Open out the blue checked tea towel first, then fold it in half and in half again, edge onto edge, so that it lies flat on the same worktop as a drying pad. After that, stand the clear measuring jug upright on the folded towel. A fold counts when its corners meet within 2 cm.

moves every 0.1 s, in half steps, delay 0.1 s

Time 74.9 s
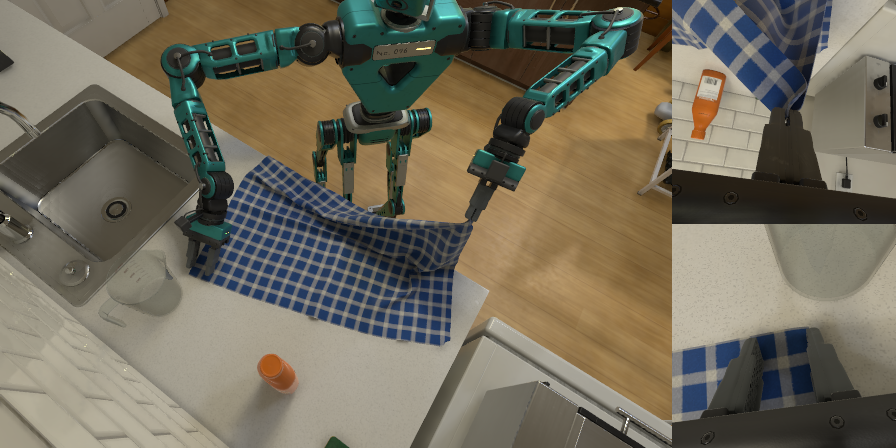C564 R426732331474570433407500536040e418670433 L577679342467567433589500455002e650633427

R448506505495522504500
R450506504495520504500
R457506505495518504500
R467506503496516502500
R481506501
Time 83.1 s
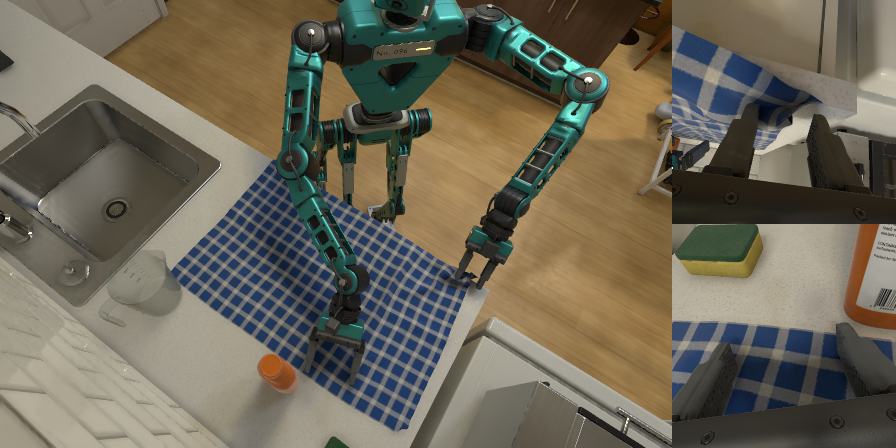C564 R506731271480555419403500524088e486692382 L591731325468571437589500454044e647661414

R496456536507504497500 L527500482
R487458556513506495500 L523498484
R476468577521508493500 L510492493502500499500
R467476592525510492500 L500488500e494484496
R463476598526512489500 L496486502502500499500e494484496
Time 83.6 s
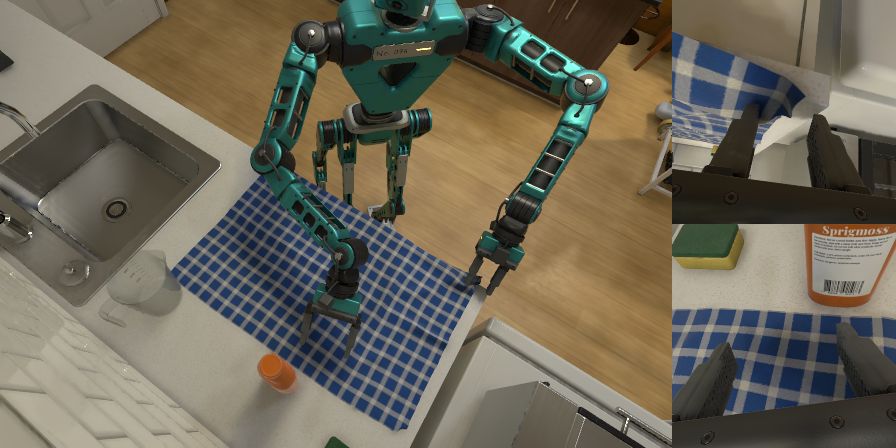C564 R502721286478565427404501529088e472691384 L596730322468571438589500454044e648662414

R464476600526512489500 L496488502e497492497
R466478599527512491500 L498486501502500499500e500494500
R466476599527512491500 L498486501501500497500e497490499
R467474601527510491500 L498488501501500497500e497492499
R465476602527510491500 L496490502504500498500
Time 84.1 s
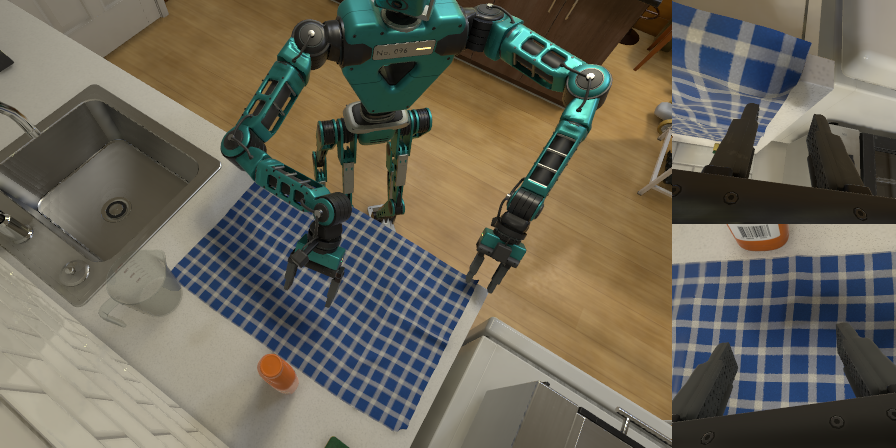C564 R493714314479582447408502540088e454689391 L595727322469573439589500454044e647659414

R465480602528512490500 L496488502
R467486603528512488500e450476532 L496488502502500499500
R470492604526510489500e439458541 L494488502504500498500
R473500607525508487500e438460550 L492490501
R476510608526506485500e445476556 L490494502504500498500
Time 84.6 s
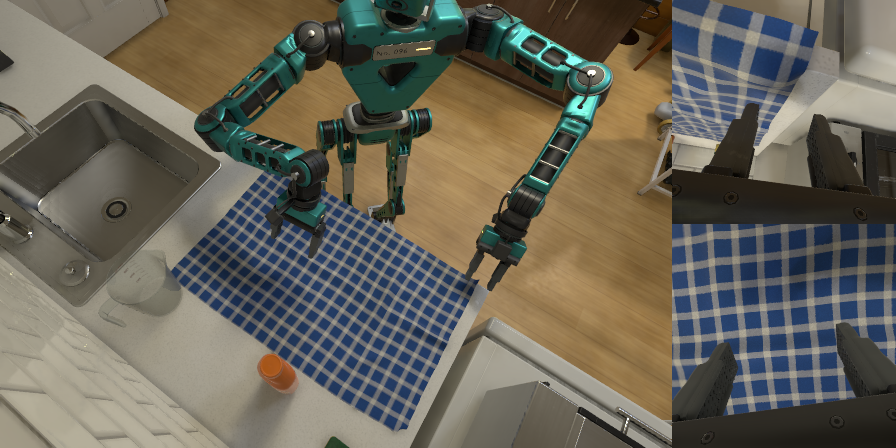C564 R485710339483593467412501548088e439683400 L594724322470575441589500454044e646657414

R478518607526506485500e449484560 L491496504504500498500
R478520607524506485500 L491496504503500497500
R480520606524506485500 L491496504503500497500
R480522606524506485500 L489494505504500498500
R480520606524504485500 L491494504504500498500
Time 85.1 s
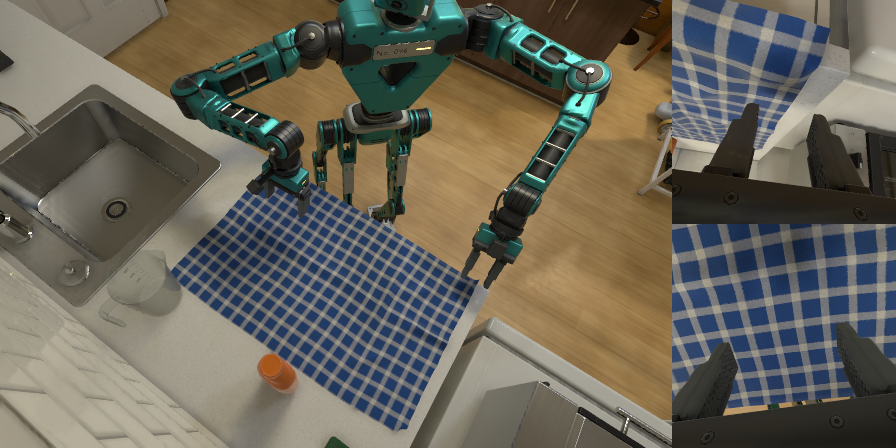C564 R478715371496600491415501553088e425677418 L591722323471577444589500454044e644655413

R481520605524504485500 L491496504504500498500
R481520605524506485500 L490496502506500498500
R480518606524506485500 L490496502
R482516597522506484500 L491496504504500498500
R486514580519504488500 L493496505
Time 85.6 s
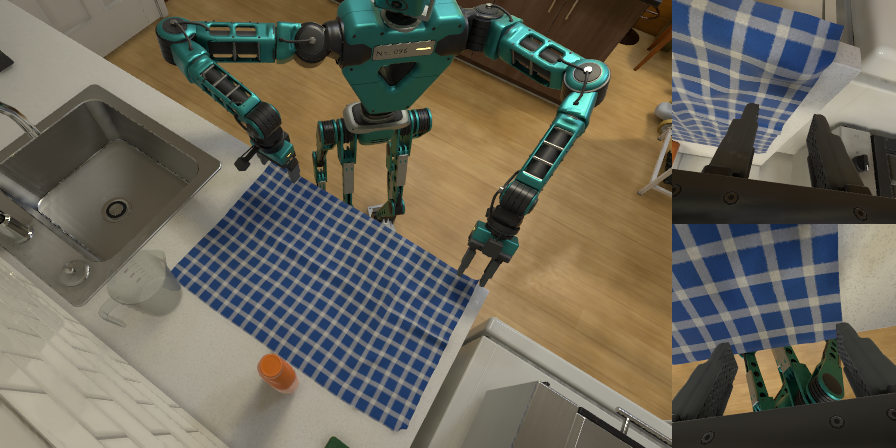C564 R473720397508599511418500557088e416660443 L589721324472580446589500454044e642654412

R490508554512502493500 L496496500502500499500
R496504526 L497500499
hold
R500500500502500499500
hold
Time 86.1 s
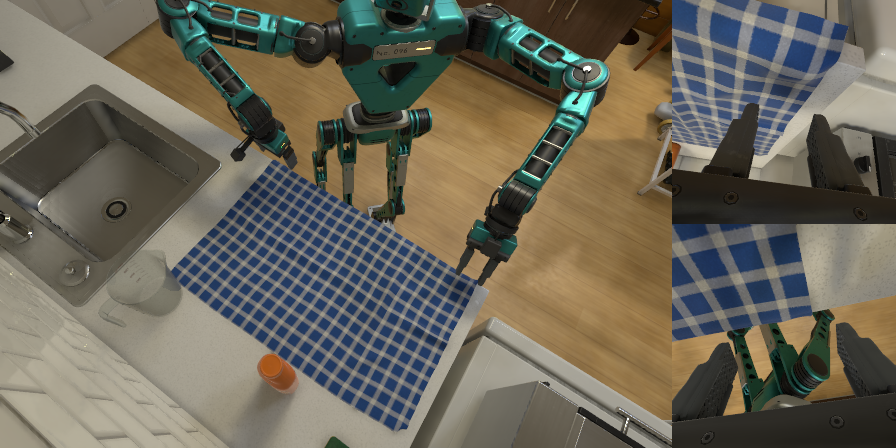C564 R470722410514597519419500558088e417651454 L588720325473581448589500454044e641653412

hold
R499510498500500500460 L501510502
R499520498498500501460 L503520501
R501528497498498501460 L502530499500502500500
R501532497498498501500 L502536499500504500500
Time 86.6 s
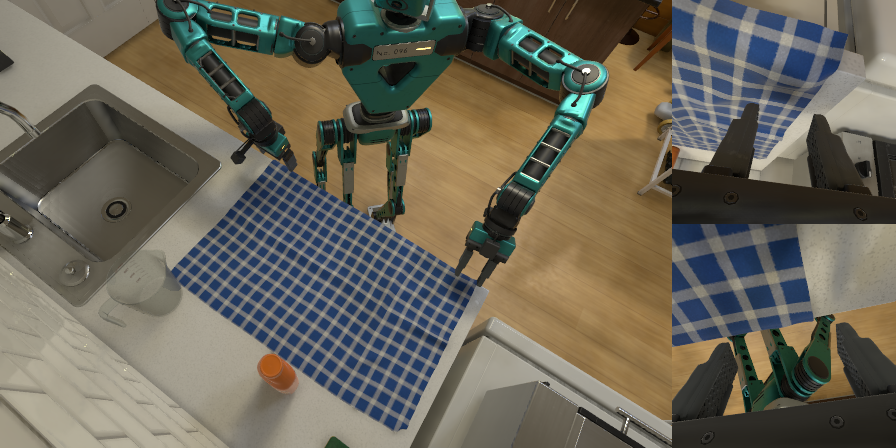C564 R470725410514597519419500558088e417651454 L588723325473581448589500454044e642654411

R501534497 L500536500
R501530497499500503460 L500532500500502500500
R498524496499500503467 L498526496
R495518493 L497520493
R487510484 L488510481
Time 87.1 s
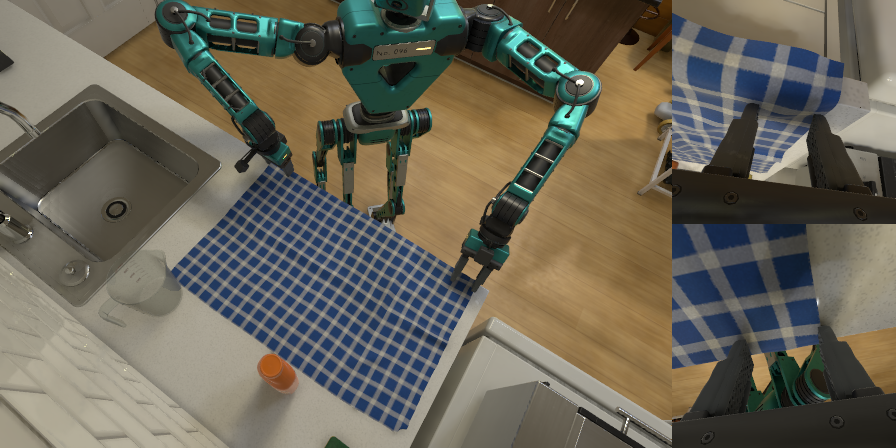C564 R470733409513597519418499558054e417654450 L588732324472581449588500452044e641660410

R480502474 L481504471
R482496473 L480496469
R488486481 L486488478
R501474502 L501474502
R516466523 L515464526
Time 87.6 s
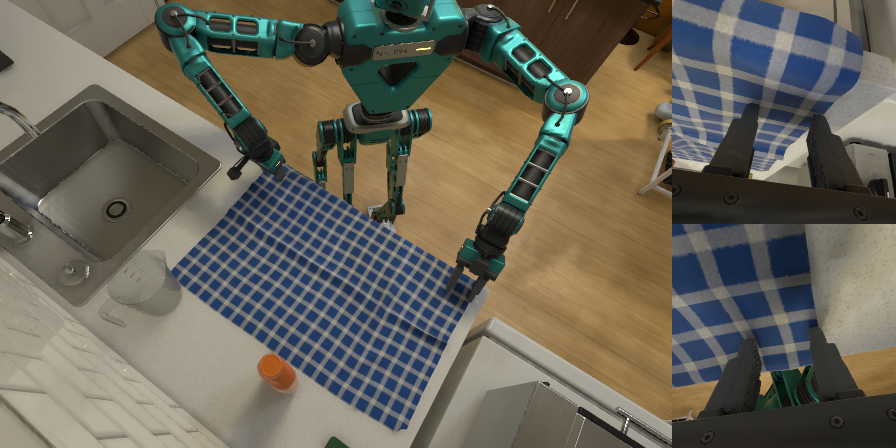C564 R467732404513597519418500558044e417655448 L584731318472581449588500452044e635663407

R522470532 L523468534
R520480526 L519480529
R511492515 L509492516
hold
hold
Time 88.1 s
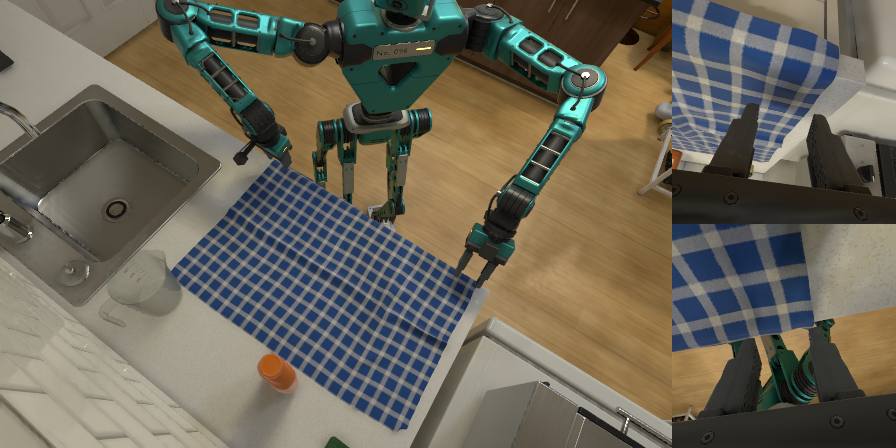C564 R471726410512598518418500558044e417652452 L588725325472581448588500452044e642657411

hold
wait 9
R503514501 L501514502
R503526503499498498500 L503528503499502498500
R503530501 L503534501e497510497
R501530502 L501530502e497510497
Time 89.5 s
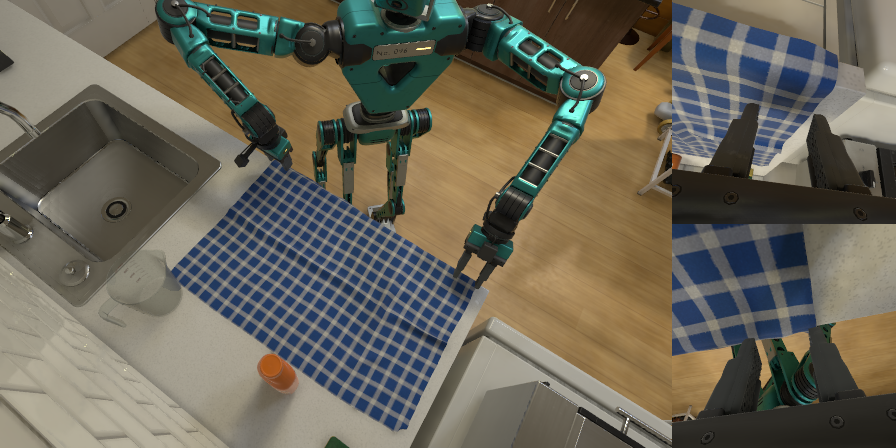C564 R471729410513597519418500557044e417652451 L588728325472581449588500452044e642658411

R500522500 L500522500e496512495
R498512496 L498514496e494506496
R495504493 L494506492
R490502487 L491506489
R487504479 L487506479
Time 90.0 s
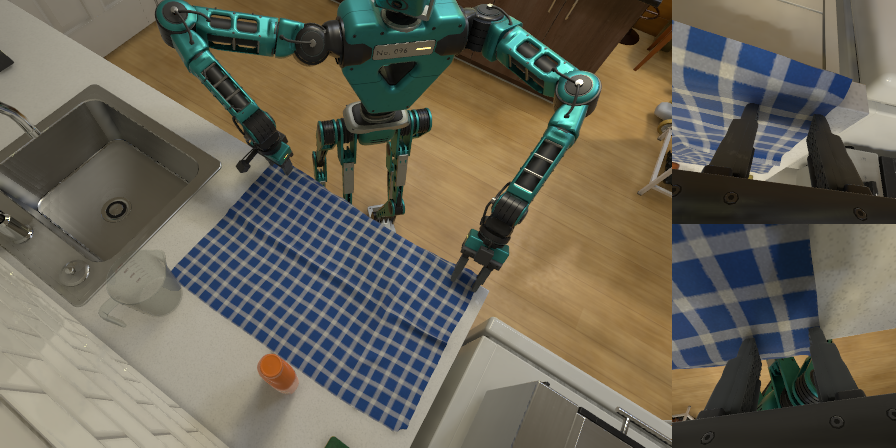C564 R471734410513597518418500557044e417654449 L588732324472581448587499451044e640660410

R485504476 L483506475
R485502476 L483506475
R486502478 L486504478
R492496486 L492498486
R498488496 L497490497
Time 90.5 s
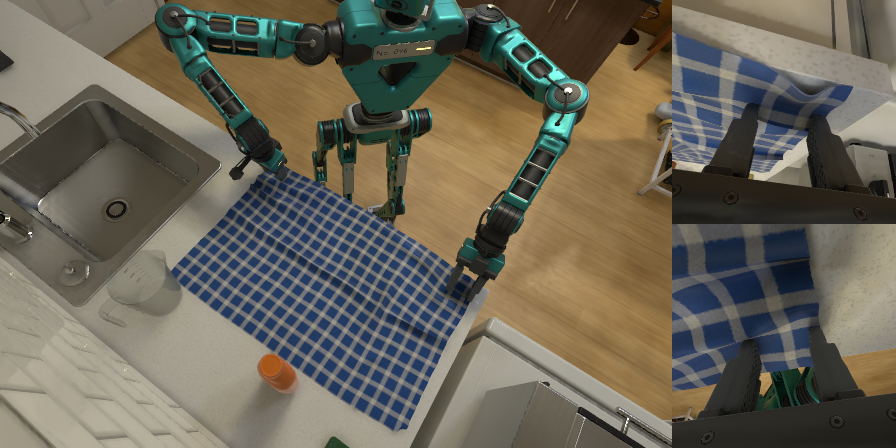C564 R467734404513597519418500557044e417655448 L584732318472581448587499451044e635663407

R507476510 L507476512
R516468522 L515466524
R517472525 L518472527
R516482523 L517482525
R510492513 L509492516
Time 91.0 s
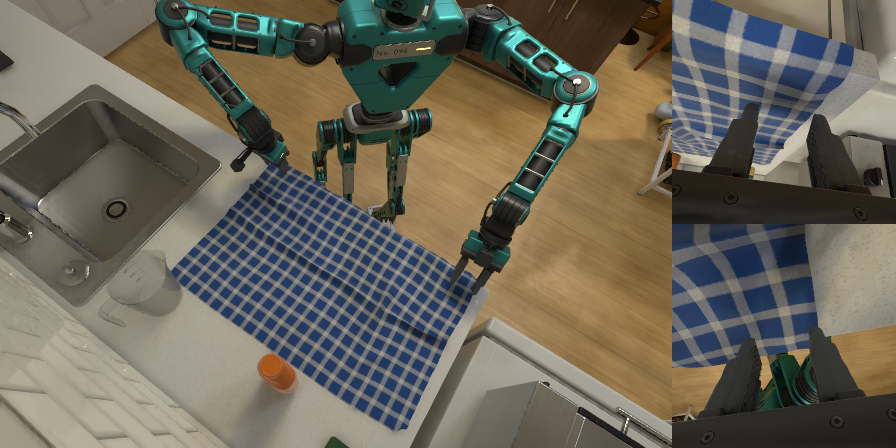C564 R469728407513597518418500557044e417653451 L586727322472581448587499451044e639658409

R504498505
hold
hold
R503510503 L507512506501500502500
R508522508 L513522510
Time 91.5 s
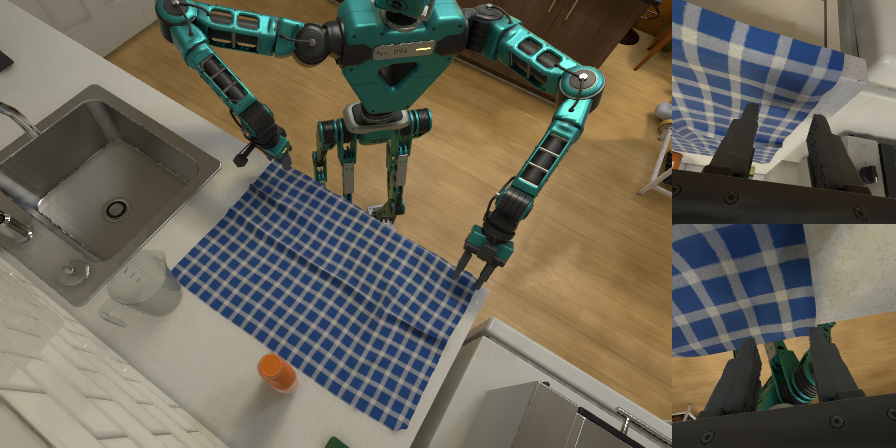C564 R471727409513597518418500557044e417652452 L588726324472581449587499451044e641657411

R508528508 L513528510
R505528507 L510528509
R502522504 L505524507
R501514502 L501516502
hold
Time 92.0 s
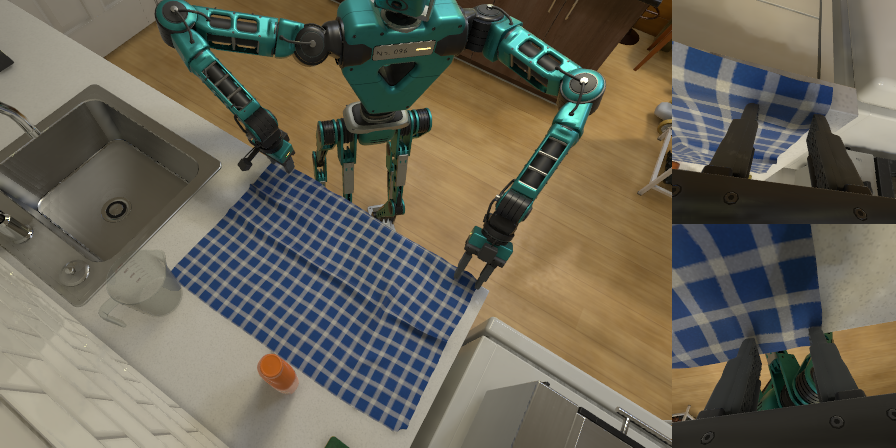C564 R472733411513597518418500557044e417653449 L590732326471581449587500452044e643660412

R500502500
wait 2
R502502499500500500490 L498506501500500500490
R505502496500500500490 L494506502501500502490
R508502494502500499490 L492506506503500501490
R510502493 L490506507502500499490
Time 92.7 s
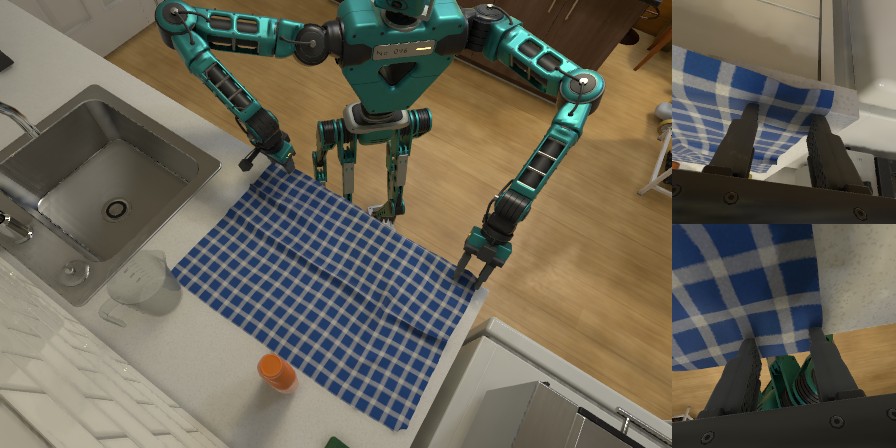C564 R473734410513597518418500557043e417654449 L590732326471580448588500452041e643660412

R510504492500500500490 L486506508502500499490
R511504491500500500490 L486506508502500499490
R511504491500500500490 L488506507503500501490
R508504492500500500490 L489506505501500502490
R505502496500500500490 L493506503500500500490
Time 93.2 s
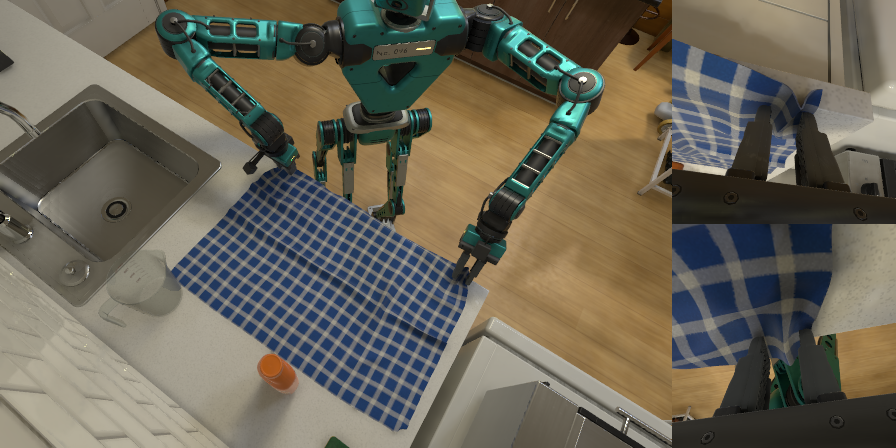C564 R476734408513597519418500557024e416658445 L587732328471581448588500452023e642659411

R503504497500500500490 L496506502502500499493
R502504499500500500493 L498506501502500499493
R500504500500500500494
hold
R500504500502500499495 L501506502502500499495
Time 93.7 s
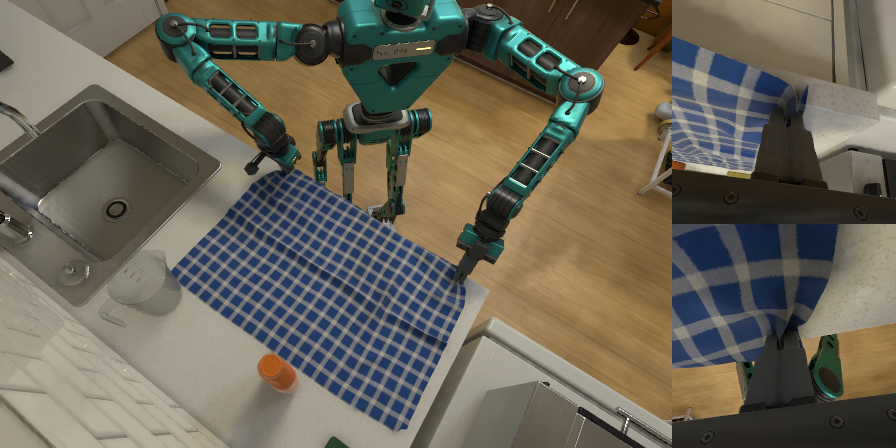C564 R476734408512598518418500557004e416658444 L586732328471581448588500452003e642659411

hold
L500506500
R499492498498500501500 L498494501
R497470499496500502500 L496474500
R490442498492500501500 L492442497499500503500
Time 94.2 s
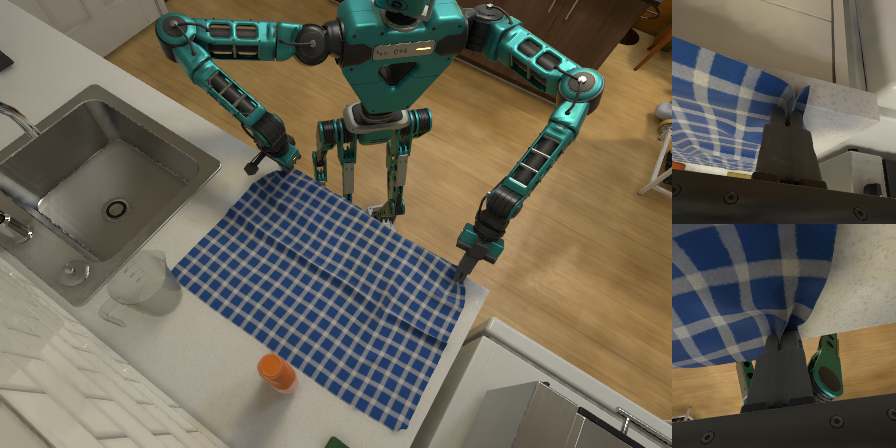C564 R476733408512598518418500557002e416658444 L586732328472581449588500452002e642658411

R484416492486500502500 L487412499495500504500
R478402490484500503500 L485398500491500504500
R476400490482500503500 L482396499489498505500e506448519
R476398489482498503500 L481396497488498507500e503450518
R476398489483498501500 L482394499488498507500
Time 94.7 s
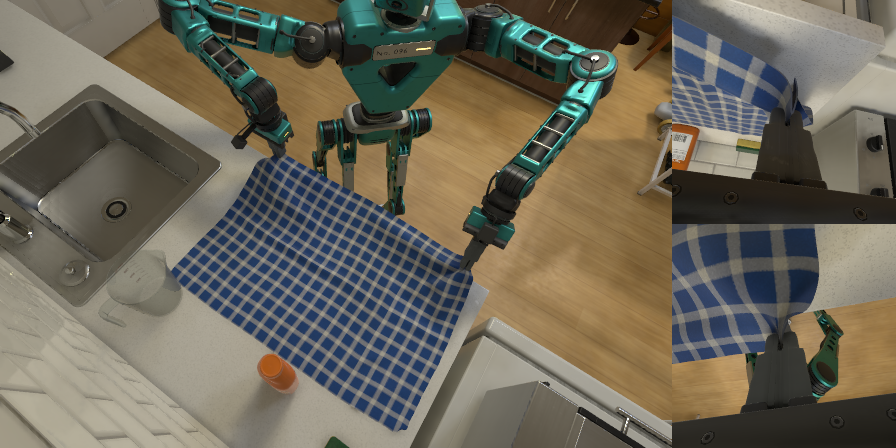C564 R471710406510599505418506557002e418649458 L582709328469577444588500452002e644648415

R476396490483500501500e504504535 L485394500488498507500
R479396496481500501500 L486396504490498507500
R486396502481498501500 L491394510490498507500
R492396512483498501500 L497396519487498505500e511458532
R499398522483498501500e510482524 L505398526487498505500e516460537
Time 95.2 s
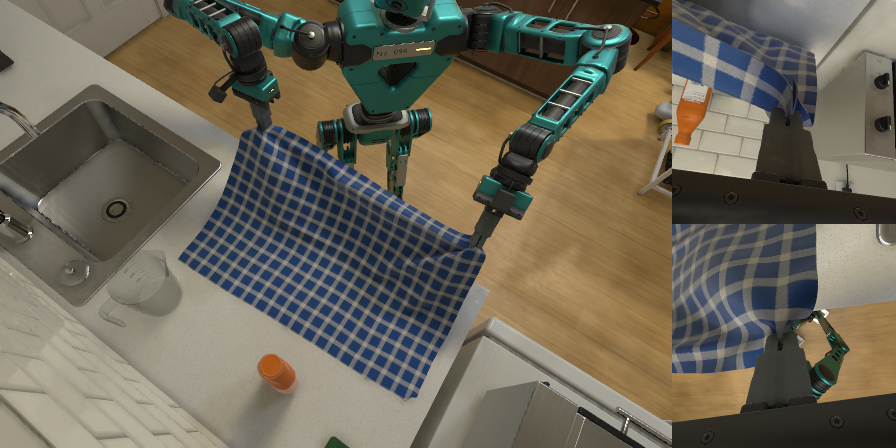C564 R466681404508599487417514554002e419649468 L578679329466568435589501454002e645637421

R506398530482498499500e518468538 L507400532490500507500e520468542
R510400535482498499500e520468533 L511402537490500507500
R511402537482498499500e518472527 L511402537489498505500
R511402537482498499500e521470528 L513402536489498505500
R511402537484498498500e525466529 L512404538490500507500
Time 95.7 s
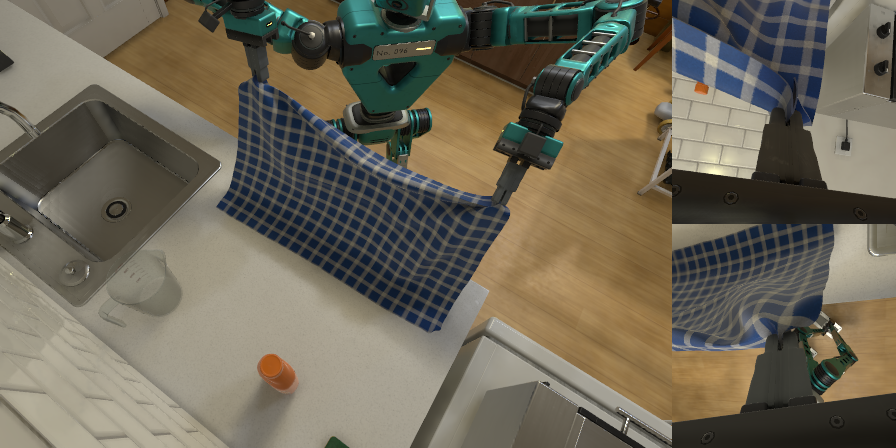C564 R467653413509595470416523550002e423642476 L580651338464558427589500455002e650627432

R513402536484498498500e527464528 L514404538490500507500
R513400536482496499500e531462526 L513402536487500505500
R508442529484498498500 L509442531
R503512518491500499500 L504512520
R500566506 L500566504504498498500
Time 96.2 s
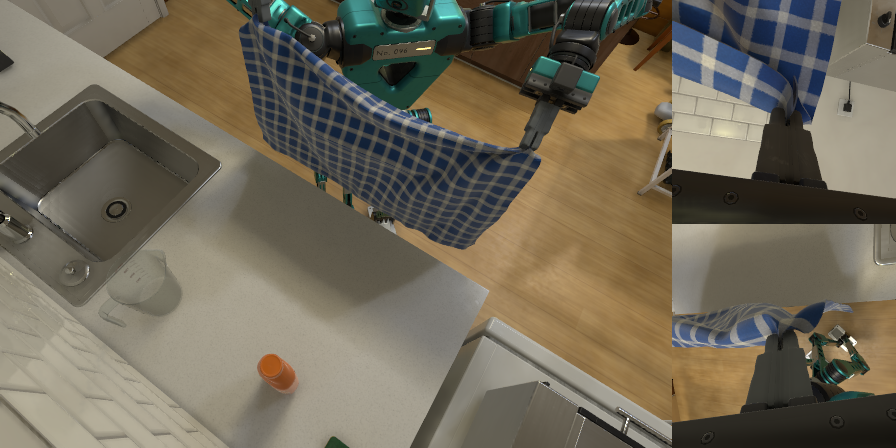C564 R470629423510589456416531544002e430634483 L584627348461549422590500455002e654623442

R498588501500498500500e467572494 L497592499507498497500
R487580486501500502500e475560493 L487582486
R472558460505504507500e491524499 L470558460498500501500
R457534438507504510500e497494488 L457536438493498503500
R449516426507506512500e505466485 L451518425490496507500
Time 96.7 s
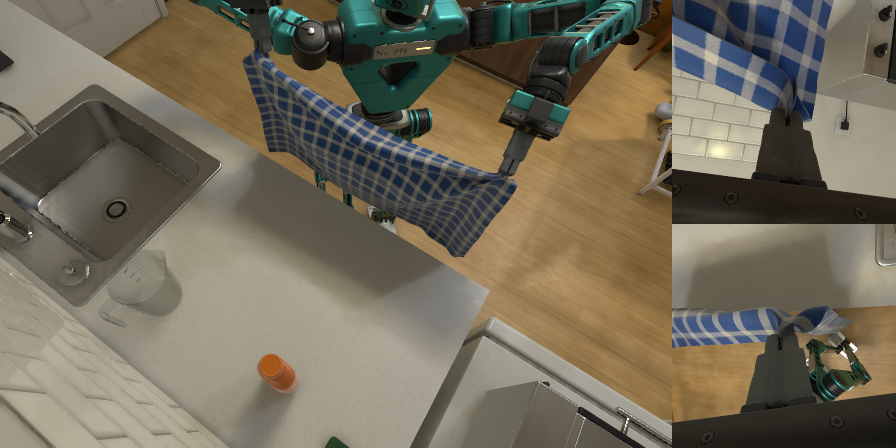C564 R467648420508589456415530544002e424648482 L581646345462551423590500456002e654627438

R448510422508506514500e511450485 L448508424488496507500
R446516423508506514500e505460470 L448514424487496505500
R448524424505506513500e496478458 L451524425485496506500
R449534426501504513500e492490460 L453532429487496505500
R453540431498504512500 L455540434489498505500
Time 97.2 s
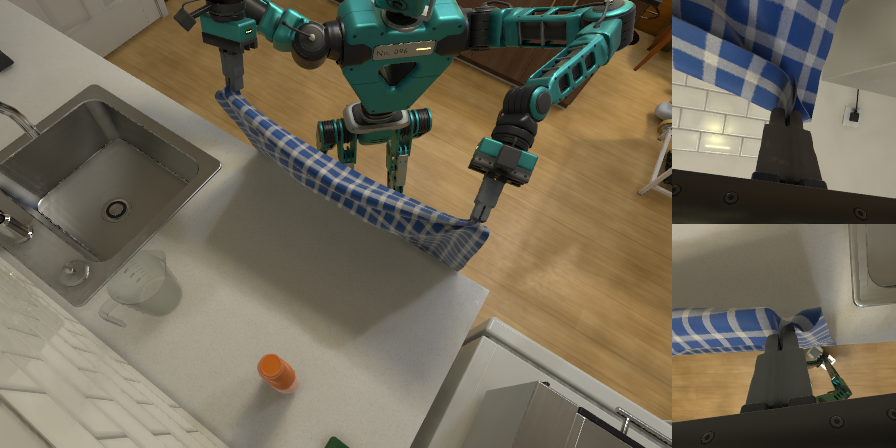C564 R453654399496593463415516550002e424639475 L567652324462541417591501459002e640628422

R456546436500504511500 L458546437487498505500
R456550436500504511500 L458550437487498505500
R458550435500504511500 L458550437489498505500
R456550436500504511500 L459550439489496505500
R456550436500504511500e489516453 L459550439489496505500
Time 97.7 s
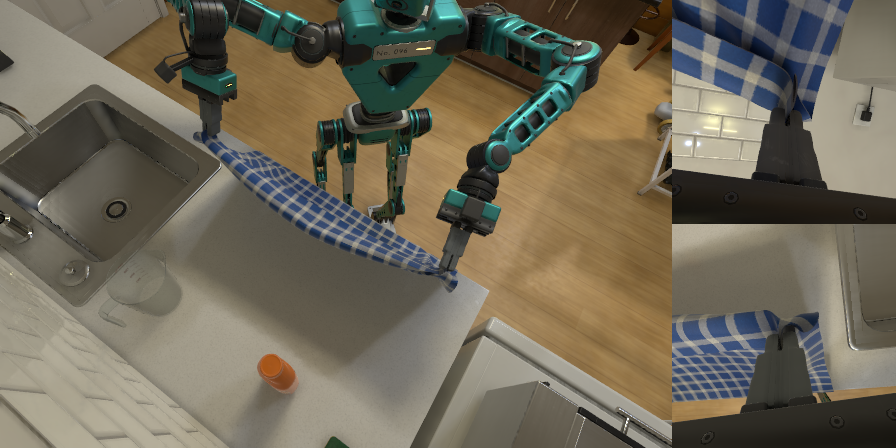C564 R441667381485592464416507553002e421640464 L554665307462530413592500460002e626641408

R461546443500504511500e490518455 L465546443489498505500
R467538453499504509500 L471536451491498504500
R479524470 L482522468
R490510487499502503500 L493508488496498502500
hold
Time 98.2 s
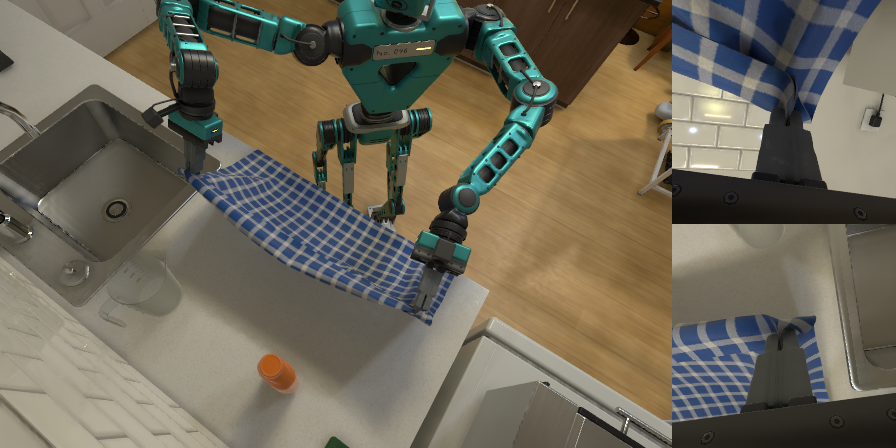C564 R432677367478591465417501555002e419644453 L545676294463523410592501462002e612657400

hold
hold
hold
hold
hold
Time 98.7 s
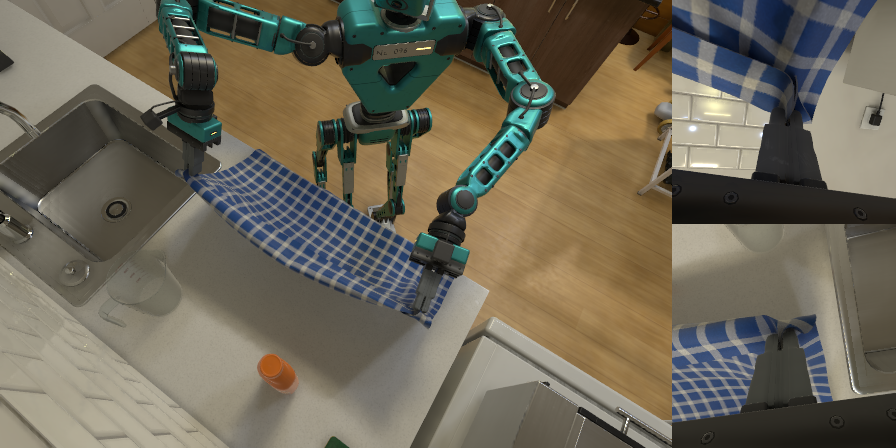C564 R432678367477591465417501556002e419644453 L545676293463521410593500462002e611658400

hold
hold
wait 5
R500498500 L500498500
R498486496 L498488496
R495474493 L495474493498498501500
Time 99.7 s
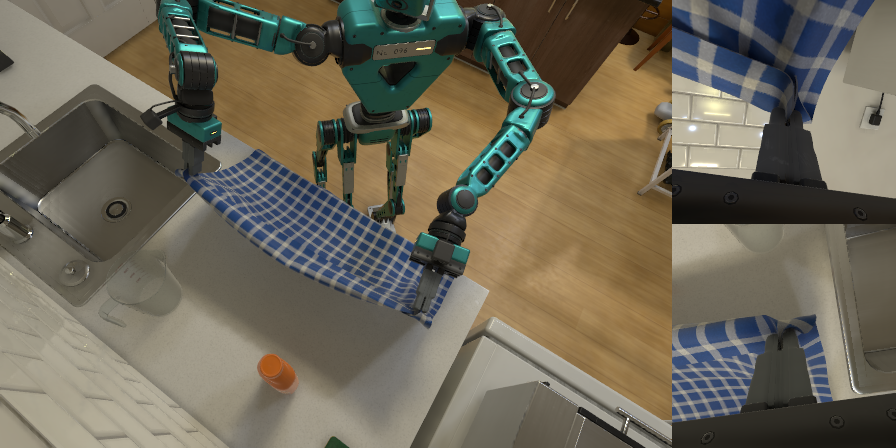C564 R432678367477591465417500556002e419644453 L545676293463521410593500462002e611658400

R493464490 L493462490496498502500
R493458488501498502500 L493458488496500500500
R493462490 L493462490496500502500
R494472492 L494468492496498502500
R496484495 L496482495
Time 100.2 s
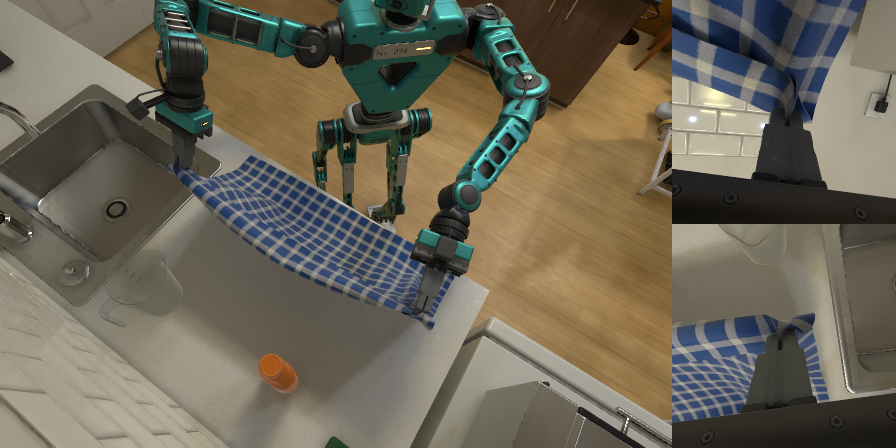C564 R430668364477591465417500555002e420643448 L543666290463518409593500463002e607653401

R499494498
R500498500
hold
hold
hold
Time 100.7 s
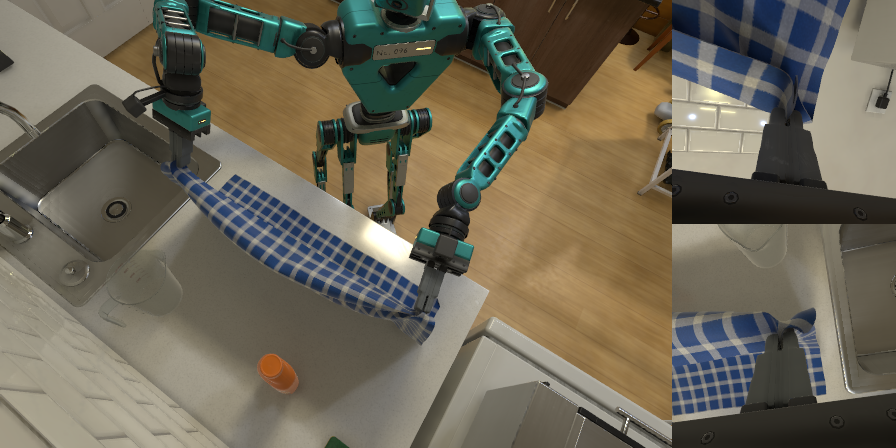C564 R430666363477591465417500555002e420642448 L543665290464517408593500463002e605652401

hold
hold
hold
hold
hold
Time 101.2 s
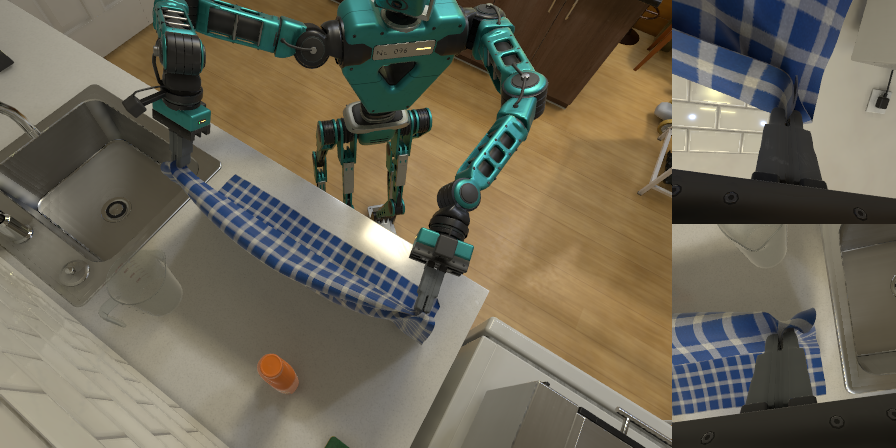C564 R430666363477591465417500555002e420642448 L543665290464517408593500463002e605652401

hold
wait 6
R495508493 L498508496
R489518485498500501500 L494516492
R484530478496502502500 L490526487
R483534475496502502500 L489530485
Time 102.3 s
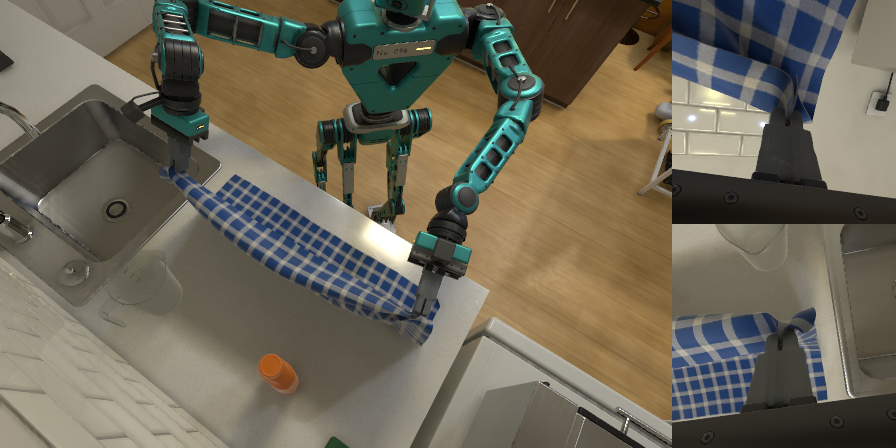C564 R428669361476590464417500555002e420643447 L542667289464517408593500463002e604654400

R483534475497500503500 L492534486500502500500
R484536477497500503500 L492536486
R488536481 L493540490
R489536485 L495542493502498499500
R493534488 L498544494
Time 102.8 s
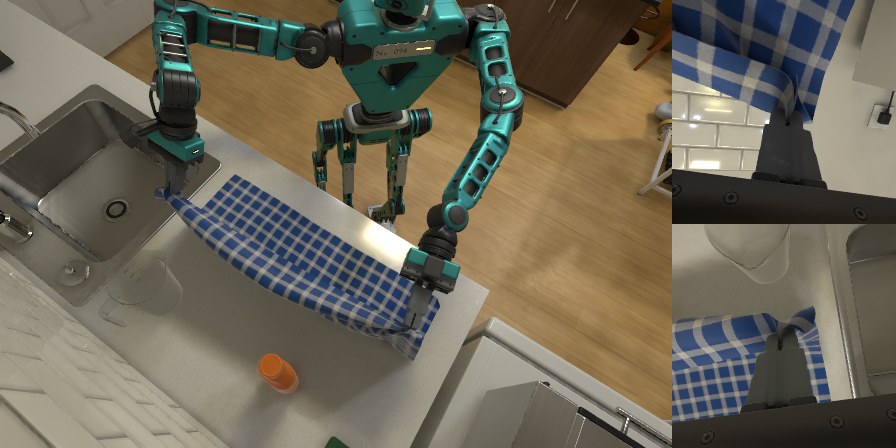C564 R424679355475589462417500556002e418648445 L540677285463518409593500462002e597661399

R494532492 L498544494
R495528493 L497536497
R496522495 L497526499502500499500
R497510497 L499514498
hold
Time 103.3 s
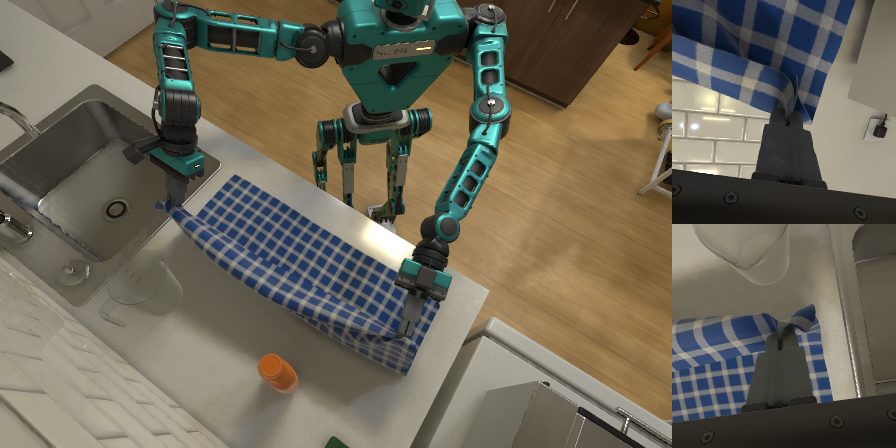C564 R422686353475589462417500556002e418650444 L539687284463519409593500463002e593668400

R500500500
hold
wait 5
R502516506504500498500 L503516501504500498500
R505534511507500495500 L503536503507500497500
R510550519510500493500 L506550508513500495500
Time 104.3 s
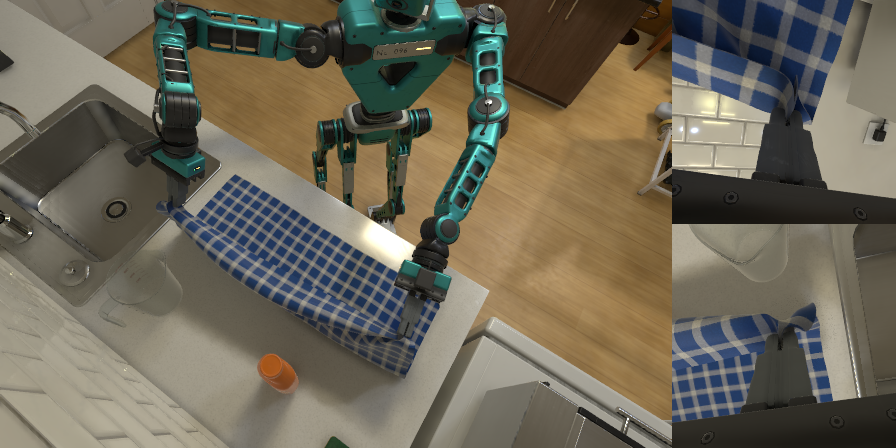C564 R423689353476590464417500556002e418650444 L540690284463521409593500462002e592668400

R517560530514500492500 L511558517518500492500
R526562541519500488500 L521558528522502491500e540486496
R533560551525500483500 L526556537526504489500e552486495
R537558556527500482500 L529554544528506488500e555484496
R537556558527500482500 L528550547528506488500e552488500
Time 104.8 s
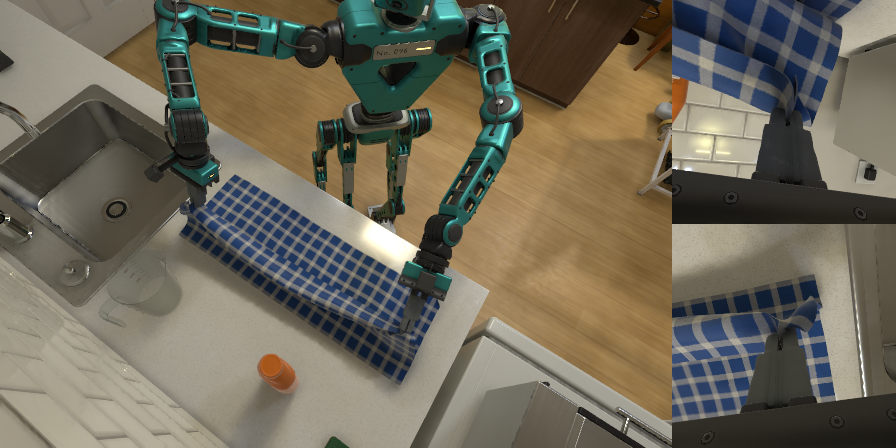C564 R429706364487597480417500556002e418649446 L544705291464542416592500460002e599666399

R536552559523500484500 L528546545526506489500e544492501
R536544559522502484500 L526542541524506490500e536494502
R537540558521502487500 L528542540523506488500e532498504
R539538557521502487500 L528540540521506489500e529496503
R539538557521502487500 L526536541522504491500e528498504
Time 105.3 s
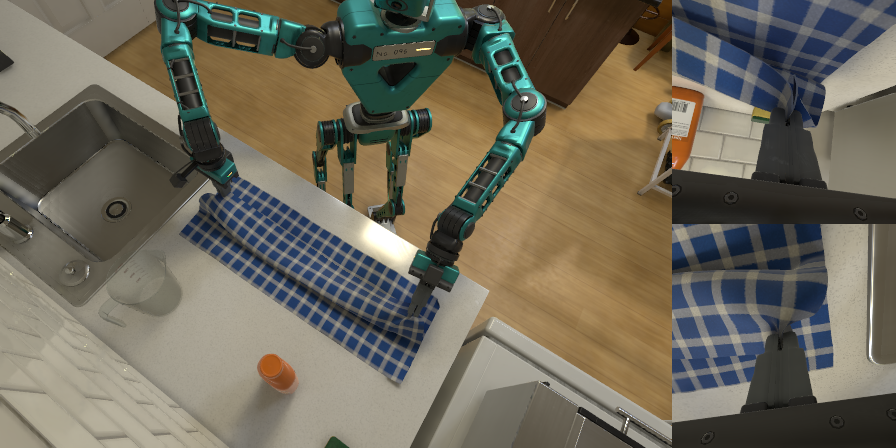C564 R439719380501600502417500556002e418648448 L552718303465563431589500455002e611664400

R537536558521500487500 L526536541521504489500e523500503
R531530548517500489500 L523532534518504490500
R524522536511502491500 L516522523515504494500
R513512521507502495500 L510514513
hold
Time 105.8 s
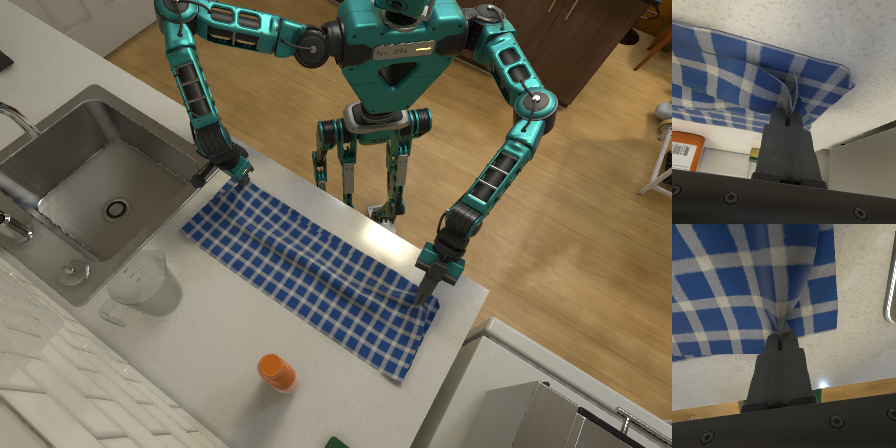C564 R448727392511598516418500557002e418647448 L558725312468576443588500452002e617664401

hold
hold
hold
R500508500500498500500 L502508504499502498500
R501518502500496500500 L502516506499506498500
R501522502 L504522505
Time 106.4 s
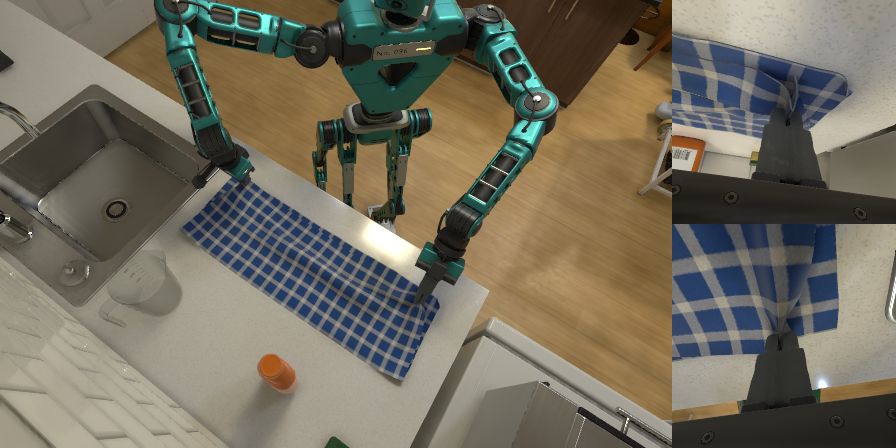C564 R448729393512598517418500557002e418647448 L558727313468576444587500451002e618664401

R501522502500498500500 L506524504500504500500
R500520500 L503520503
R499514498 L502514499
R499506498
R500502500
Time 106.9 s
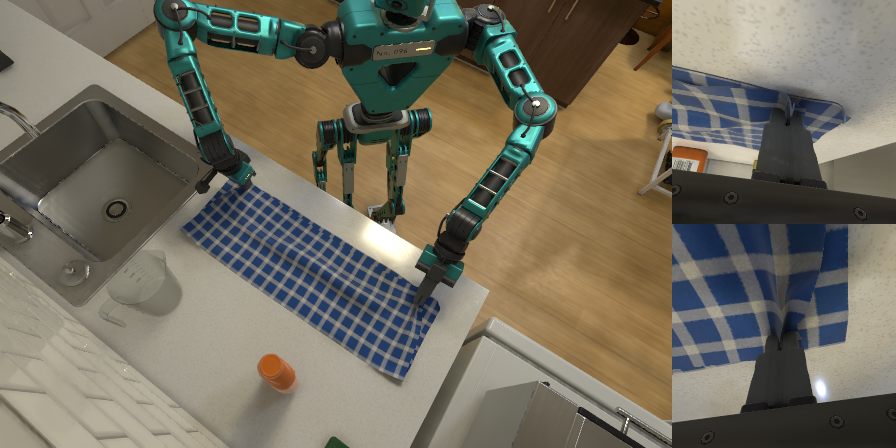C564 R448733393512598517417500556002e418649447 L559732313467576445586500448002e619668401

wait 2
R498502501500500500540 L502504499502500499540
R494500502500500500540 L504504498502500499540
R492500506500500500540 L507502495500500500540
R490500507500500500536 L512502493500500500540
R490500507 L514502492500500500532
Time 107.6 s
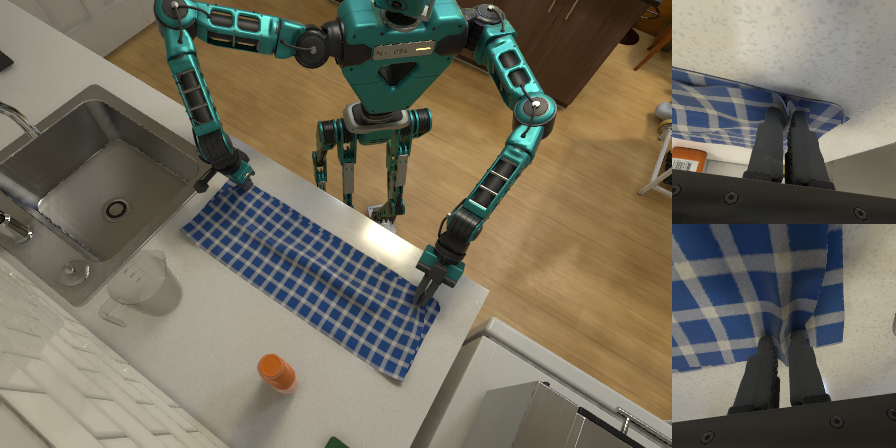C564 R447733394512598517417501556019e418648447 L560732313467577445586500448014e619668401

R490500507 L512502493
R490500507 L510502493
R490500507 L510502493
R493502505 L507502495
hold
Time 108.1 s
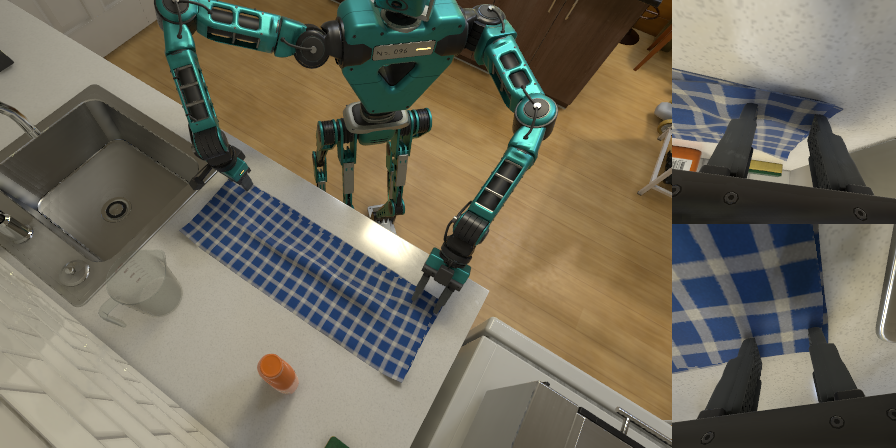C564 R444733396512598517417500556046e419646449 L563732311467577445586500448046e620669401

hold
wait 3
L500504500
R502502504503500501500 L502504504
R504502516 L506504515
R507502527 L509504527502498499500
